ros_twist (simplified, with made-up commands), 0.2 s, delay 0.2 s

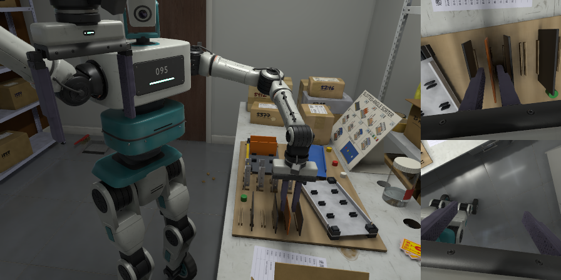R 371 -347 488, 0 0 -100, 0 -100 0, 128. L 547 162 76, 0 0 -100, -85 -53 0, 24. Base. Camera 833 -583 684, -58 69 -44, 77 64 1

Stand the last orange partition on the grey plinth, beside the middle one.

right_twist: {linear: {x: 0.000, y: 0.000, z: 0.000}, angular: {x: 0.00, y: 0.00, z: 0.00}}
right_gripper: {position: 0.128}
left_twist: {linear: {x: 0.000, y: 0.000, z: 0.000}, angular: {x: 0.00, y: 0.00, z: 0.00}}
left_gripper: {position: 0.000}
cmd_vel: {linear: {x: 0.000, y: 0.000}, angular: {z: 0.00}}
